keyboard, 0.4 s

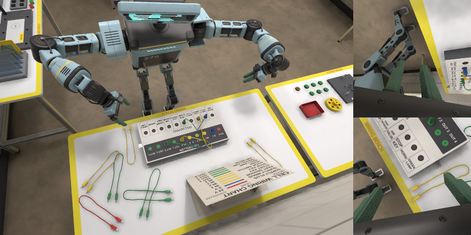R -202 842 456, 47 88 -1, -2 0 -100, 110. L 483 873 742, -56 82 13, -26 -3 -96, 28. Base. Camera 1056, 6 88 46, 100 -7 0

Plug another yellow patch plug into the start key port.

B 7 36 -3.9
